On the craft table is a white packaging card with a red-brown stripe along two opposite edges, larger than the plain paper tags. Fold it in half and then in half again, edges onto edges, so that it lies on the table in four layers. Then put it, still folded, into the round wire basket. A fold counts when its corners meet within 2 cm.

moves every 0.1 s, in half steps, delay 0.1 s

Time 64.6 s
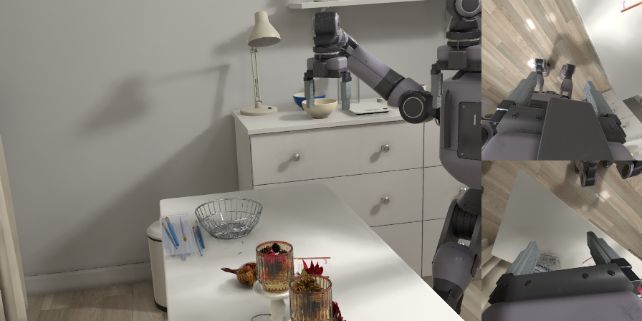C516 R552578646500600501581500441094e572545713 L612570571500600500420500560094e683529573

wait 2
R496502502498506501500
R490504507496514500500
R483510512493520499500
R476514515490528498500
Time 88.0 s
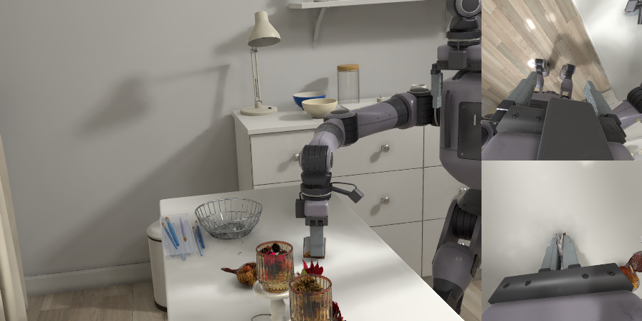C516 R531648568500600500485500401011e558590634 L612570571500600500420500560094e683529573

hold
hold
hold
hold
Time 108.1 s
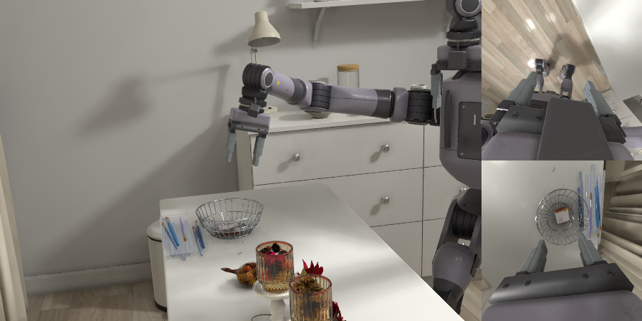C516 R492607621478597491404477482061e547576679 L612570571500600500420500560094e683529573

done
